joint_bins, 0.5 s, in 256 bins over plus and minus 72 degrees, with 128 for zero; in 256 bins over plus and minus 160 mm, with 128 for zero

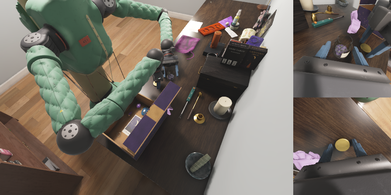R joints 87 29 -95 121 -96 86 -136, 588 31 14, 0 0 -100, -75 67 0, 60. L joints 32 59 -49 132 -129 31 11, 642 118 26, 53 -76 -37, -82 -58 0, 70. Torso joints 529. Camera 895 -447 723, -36 42 -83, 84 53 -10

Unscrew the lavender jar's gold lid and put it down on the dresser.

135 129 132 134 133 132 132 140 125 141 132 135 135 122 127 161 130
